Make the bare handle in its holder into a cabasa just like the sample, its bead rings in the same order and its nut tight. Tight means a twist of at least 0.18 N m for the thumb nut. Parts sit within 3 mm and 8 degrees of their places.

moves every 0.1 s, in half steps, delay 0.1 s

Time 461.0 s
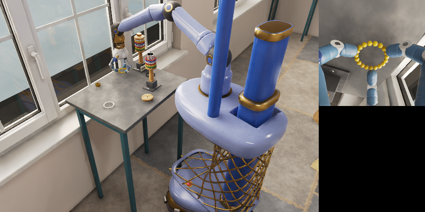C537 R438692601500600499426500567049t500467635i528516635m472516635e511600581

R497488469t500515493m518489490
R498486467i481489489
R500482469500502500500t500516492i480489488m519488489
R504480470500504500500
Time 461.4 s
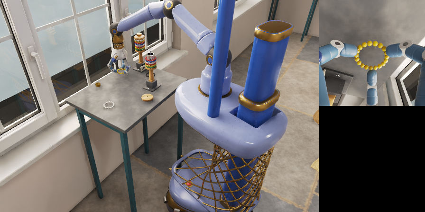C537 R438689595500600500426500567049t500467635i528516635m472516635e511595578

R508478469497506500500t500517491i479488487m520487488
R510476467497506500500t500518491i478488487m521487487
R510474467500506500500i477487486
R511472466500506500500t500519490m522486486
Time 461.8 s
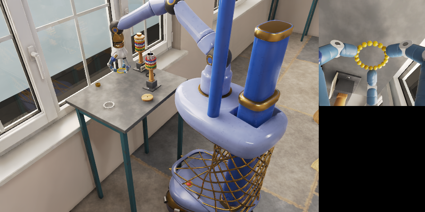C537 R440684588500600499429500571049t500467635i528516635m472516635e513589576

R513472467499506499500i476487485m523486486
R513470470499508499500t500520489i475487484m523485485
R513468473500510500500
R515464476500512500500
